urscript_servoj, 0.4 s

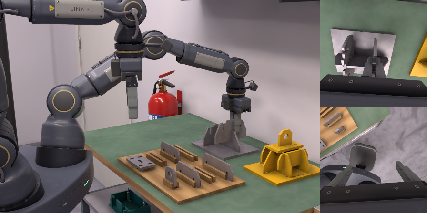R joints -36 13 -5 92 -16 86 14, 383 -100 307, 0 0 -100, 34 -94 0, 110. L joints 19 51 -16 48 -6 73 18, 579 485 82, 0 0 -100, 69 -72 0, 6. Torso joints 528. Base. Camera 704 -1080 575, -24 94 -25, 97 24 -2
servoj([-0.6230, 0.2247, -0.0834, 1.6061, -0.2817, 1.4982, 0.2398]) # right
rq_move(0) # right
servoj([0.3230, 0.8944, -0.2739, 0.8300, -0.1019, 1.2739, 0.3107]) # left
rq_move(241) # left
set_torso([0.528])
set_base([0.000, 0.000, 0.0000])

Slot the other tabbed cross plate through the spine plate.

servoj([0.3262, 0.9014, -0.2732, 0.8421, -0.1008, 1.2560, 0.3114]) # left
rq_move(255) # left
